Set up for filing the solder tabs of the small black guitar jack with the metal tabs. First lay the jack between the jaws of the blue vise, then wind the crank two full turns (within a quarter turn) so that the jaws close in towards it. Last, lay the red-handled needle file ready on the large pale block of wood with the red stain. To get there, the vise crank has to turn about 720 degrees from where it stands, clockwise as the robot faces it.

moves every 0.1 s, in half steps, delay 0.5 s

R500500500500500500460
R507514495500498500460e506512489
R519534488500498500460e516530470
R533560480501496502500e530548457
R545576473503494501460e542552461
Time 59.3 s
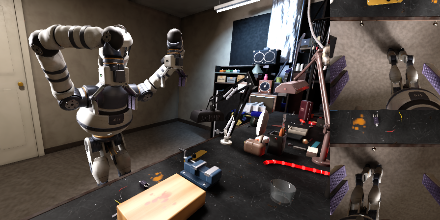C513 R460534387500600499425499434120e396478406 L513518456499600500425500434120e520482520

R549586471502494499460e551550471
R552588470500494500460
R551588472500494500500
R549586471500494500500
R545588473500494500500
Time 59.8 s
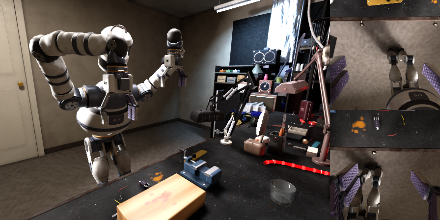C513 R465542384499600499426499432076e399483401 L513518456499600500425500434120e520482520

R543586474499492498500
R537582479499494498500
R525574483499494498500
R514562488
R508546493
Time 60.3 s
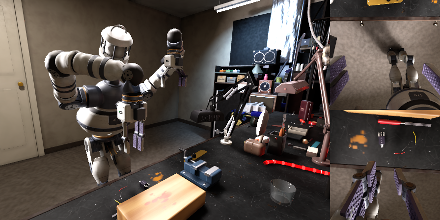C513 R477563377498600501430499429032e413495396 L513518456499600500425500434120e520482520

R505530496
R501514497498498501500
hold
R500500500500500500500
hold
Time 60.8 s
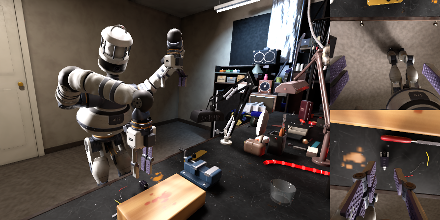C513 R483581373498600502433500426032e423508395 L513518456499600500425500434120e520482520

hold
R504504500
R506510500
R506520500
R504524500
R503518501
R500508500
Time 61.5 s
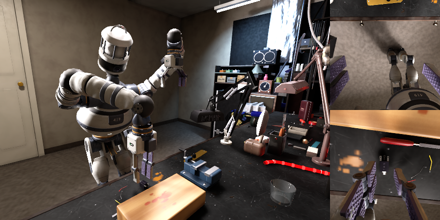C513 R484584373498600501433499426032e424510395 L513518456499600500425500434120e520482520

hold
R500500500500502500479
hold
R500500500
hold
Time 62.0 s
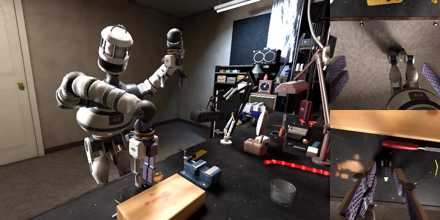C513 R485588373497600501433499426032e426513395 L513518456499600500425500434120e520482520

hold
hold
R500494500501502497500
R503474501503512497493
R506454504506522493504
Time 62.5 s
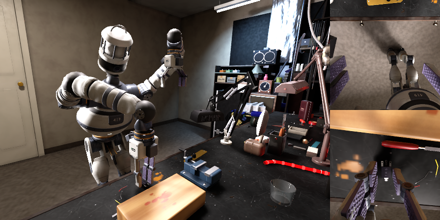C513 R485588373497600501433499426019e426513395 L513518456499600500425500434120e520482520

R514448507508530493500
R521454509510534492500
R529464508509538490500
R537470506511538489500
R542480507509536490500
R546486507509536490500
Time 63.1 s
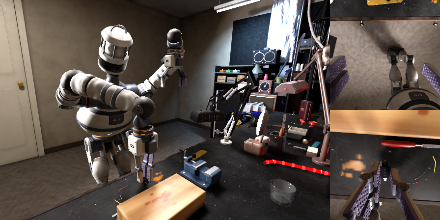C513 R485584373500600503427502431016e425510395 L513518456499600500425500434120e520482520

R549490508509536490500
R549490508511538489500
R549490508508538488500
R546490507508538488500
R546490507508536488500
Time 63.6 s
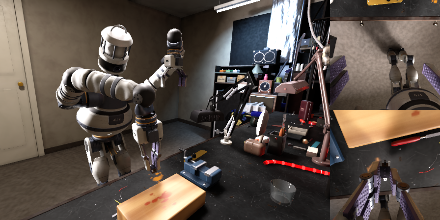C513 R493575375510599510411513457016e426509397 L513518456499600500425500434120e520482520

R545492510509536490500
R547490509509536490500
R547490509509538490500
R549490508508538488500
R551492509508538488500
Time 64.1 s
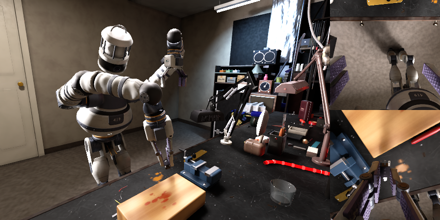C513 R504572377522597512403523488016e432512400 L513518456499600500425500434120e520482520

R551488507508536488500
R547488509509536490500
R545488510509538490500
R543492510509538490500
R544494506508536488500
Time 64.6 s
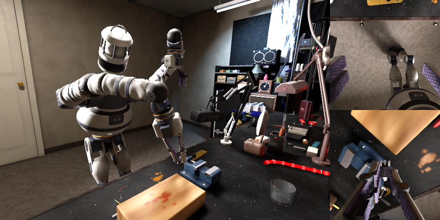C513 R516570379533594511407531520016e436514404 L513518456499600500425500434120e520482520

R540500503508534488500
R535508501507532491500
R525514498506526493500
R514510498
R506504498501506497500
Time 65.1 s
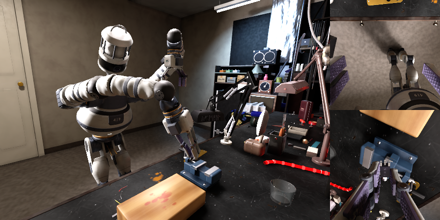C513 R527567382543590505421535551016e441516409 L513518456499600500425500434120e520482520

hold
hold
hold
R503506497
R506514493
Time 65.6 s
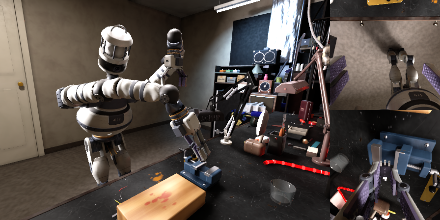C513 R534569382550587499438536569016e445519412 L513518456499600500425500434120e520482520

R505522496498498501500
R502522499
R499520498
R499516498500500500514
R500510500500500500508
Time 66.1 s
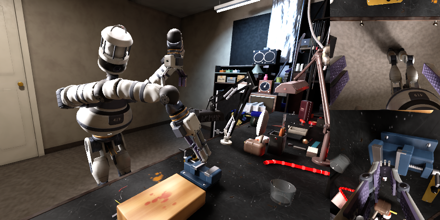C513 R535570382550586499438537570016e445520412 L513518456499600500425500434120e520482520

hold
R500500500
hold
hold
R497498499500500500493 L500504496500500500460
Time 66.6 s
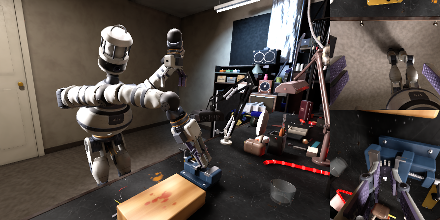C513 R535574381550587499438537569016e446524413 L513518456499600500425500434120e520482520

R483480501501500502500 L502520478497500499460e510512483
R462464496504502505500e457436464 L501538454496500495460e515520468
R433466480506502508500 L502556436493500494500
R409484464507500512500 L504568425491500493500
R394498453508500514500 L508574419488500492460
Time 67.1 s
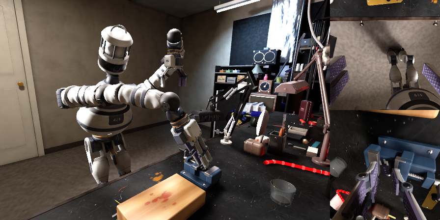C513 R535575381550587499438537569021e446524412 L513518456499600500425500434120e520482520

R391506452508502514500 L509572416488500492460
R389506450508502514500 L508572415490500491460
R388506449508502514500 L504572414490500491460
R387502445509500516500e432490465 L503572412488500492460
R390504443509500516500e440500469 L502570415488498492463
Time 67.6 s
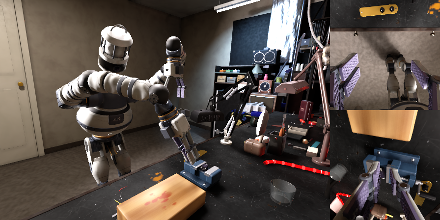C513 R521569377545589501437532571018e435511404 L514529443503600496425500434080e522486512

R402514450506500515500e452506472 L506566420488498492500
R418526458505502513500e460512477 L506564426488500492500
R446536474505502511500e483516485 L507562439490500491500
R473540487504500509500e503520492 L505558455491500493500
R492528497502500506500e506514498 L508550471
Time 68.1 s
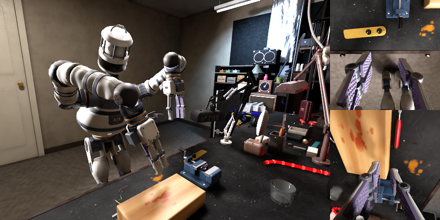C513 R497570365537593505435522573018e417504394 L515545424509599490425500434048e521492497

R498512501 L508542484494500496500
L505524491
hold
L500500500
hold
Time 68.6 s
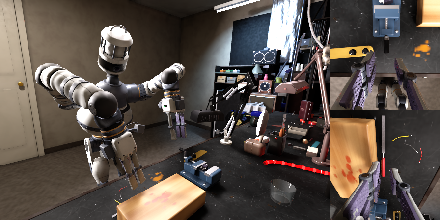C513 R480577357528596509434512574018e409506389 L516562407515597483426500433034e518500484

hold
L503510497
L505520496
L506528498
L502530499
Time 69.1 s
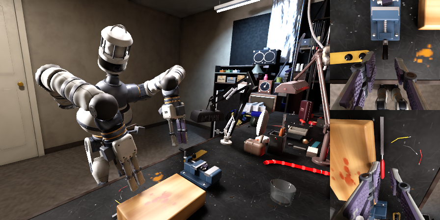C513 R480578357528596509434512574018e410507389 L517567405517597481426500433034e518502483

L500528500499500503500
L498522501
L501514502
hold
hold
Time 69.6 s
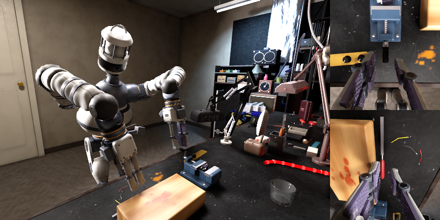C513 R480578357527596509434512574018e410507389 L518570405517597481426500433034e519503482

L500500500500500500475
hold
hold
hold
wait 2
R500500500 L500498500
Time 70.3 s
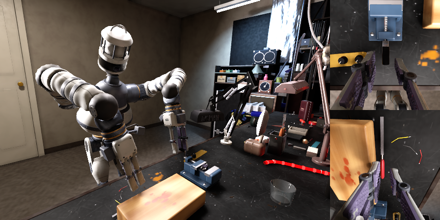C513 R480578357528596509434512574018e410507389 L518574405516597481426499433034e520506482

L493500494
L487502488
L476512479
L474522478
L477532481
L487538488
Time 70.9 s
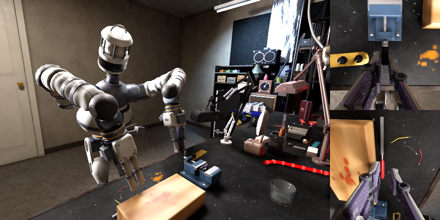C513 R480578357528596509434512574018e410507389 L518574405516597481426499433011e520506482

L497544499
L507544508
L521540520
L531532528
L538518534502500499500
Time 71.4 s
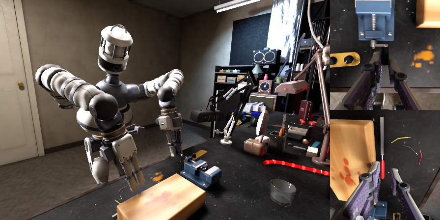C513 R480578357527596509434512574018e410507389 L513578401516597481426499433011e517508477

L537500532
L533486528
L530474525
L525464518
L515458511
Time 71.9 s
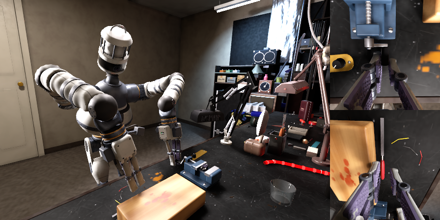C513 R480578357528596509434512574018e410507389 L515588402516597481425499434011e519512477

L503456501
L493458494
L483464485
L474472478
L466484471
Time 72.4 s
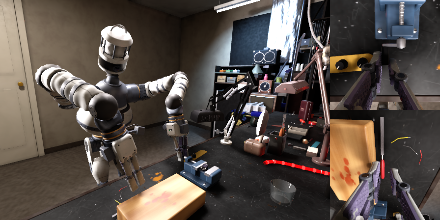C513 R480578357528596509434512574018e410507389 L522585409516597481425499433011e523510484

L462498466
L463516468
L469528472
L476536479
L487540488
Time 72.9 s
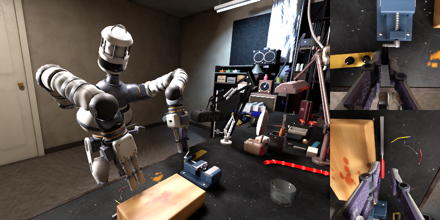C513 R480578357527596509434512574018e410507389 L521576408517597481426500433011e521506484

L497544497
L507544506
L519536516e513506512
L530526525
L536512531
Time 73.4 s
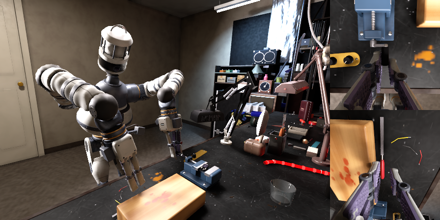C513 R480578357527596509434512574018e410507389 L513579401517597481426500433011e516508477

L539498532
L536482529
L530472525
L522464517
L515458511
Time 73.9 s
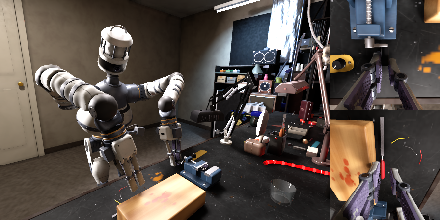C513 R480578357527596509434512574018e410508388 L515588402516597481425499434011e518512477

L503456503
L494456496
L481462486
L474468478
L470482474
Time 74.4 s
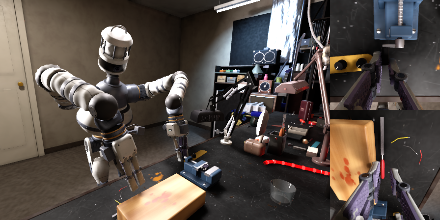C513 R480578357528596509434512574018e410507388 L522585408516597481425499433011e523509483

L472496475498502501522
L482504483
hold
L497504497
hold
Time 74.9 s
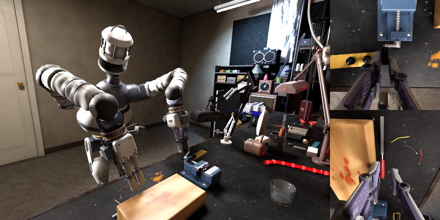C513 R480578357527596509434512574018e410507388 L521575408517597481426500433011e521505484

hold
hold
hold
R498520501 L496476506
R497540499 L495450515500500500540
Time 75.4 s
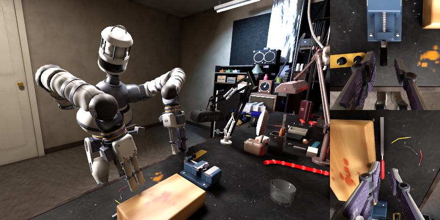C513 R480578357527596509434512574018e410507388 L517575404516597481425499434033e519505481

R497550497500502500500 L503426538500500500540
R498544494 L517422562500500500540
R499534498 L530428574501500502540
R502522499 L536444572503500501540
R501514502500498500500 L534460555503500501540
R499508503500496500500 L525470540502498499540
